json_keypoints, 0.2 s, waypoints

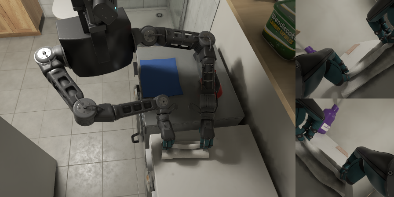R 554 178 896, 45 -14 -88, 88 -9 46, 0, tips 15 34 123, 21 48 125, 4 47 125, -12 47 122. L 607 336 897, 46 -15 -88, -78 41 -47, 1, tips 14 -33 124, 21 -48 125, 4 -49 127, -13 -47 121. Base. Camera 836 -49 1873, -50 20 -84, 35 94 1
{"right": {"points": [499.8, 194.4, 1002.3, 544.9, 178.7, 891.8, 562.5, 176.9, 901.0], "thumb": [15.1, 33.8, 123.4], "index": [21.0, 47.6, 124.8], "middle": [4.3, 46.6, 125.2], "ring": [-12.4, 47.2, 121.9]}, "left": {"points": [551.6, 353.3, 1002.6, 598.5, 340.1, 892.5, 614.5, 331.7, 902.3], "thumb": [14.3, -33.0, 123.8], "index": [21.2, -48.2, 125.0], "middle": [4.2, -48.9, 126.6], "ring": [-12.6, -46.9, 121.5]}, "base": [0.0, 0.0, 0.000]}

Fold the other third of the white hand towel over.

{"right": {"points": [488.9, 198.2, 994.9, 537.0, 181.7, 885.8, 554.4, 179.9, 895.5], "thumb": [20.7, 75.7, 100.3], "index": [17.6, 21.4, 109.2], "middle": [5.3, 33.7, 117.3], "ring": [-12.4, 47.9, 121.8]}, "left": {"points": [540.4, 356.8, 995.3, 590.0, 342.1, 886.6, 605.4, 334.0, 896.5], "thumb": [21.5, -77.0, 99.0], "index": [17.5, -21.8, 109.7], "middle": [5.3, -33.2, 117.3], "ring": [-12.6, -47.3, 121.4]}}
